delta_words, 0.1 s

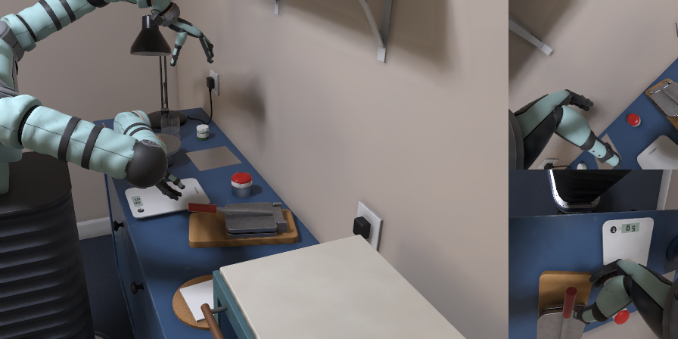R -189 666 1173, 80 53 -29, -31 78 54, 48, tips 13 9 105, 18 70 106, 3 70 105. L -158 369 1334, 0 100 0, -93 0 -37, 81, tips 13 10 103, 18 -89 104, 3 -89 105. Camera 783, 0 46 89, 100 -1 0

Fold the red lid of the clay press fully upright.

R right 2 down 8 near 1 tipaway 0 close 6t500504500i500497499m500496500 L right 0
